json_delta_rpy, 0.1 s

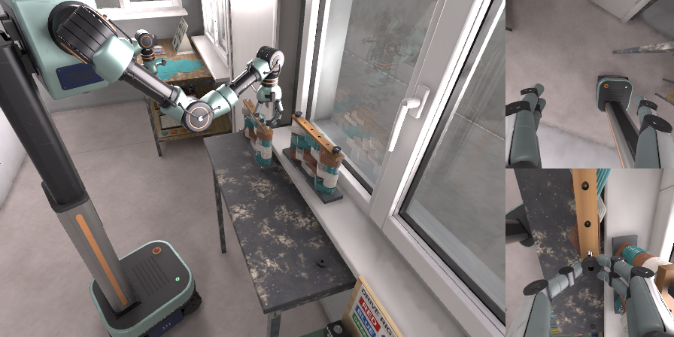R 576 -318 219, 1 0 -100, 92 -39 1, 19, tips 0 -18 145, 12 18 146, -12 17 146. L 424 327 174, 0 0 -100, 0 -100 0, 126, tips 0 75 145, 12 -74 147, -12 -74 147. Base. Camera -112 -1030 782, 51 59 -62, 76 -65 0

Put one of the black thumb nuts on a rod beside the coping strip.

{"right": {"position": {"x": 0.8, "y": 3.2, "z": 0.1}, "rotation": {"roll": 0.1, "pitch": 0.2, "yaw": 0.0}, "grip": 0.03}}
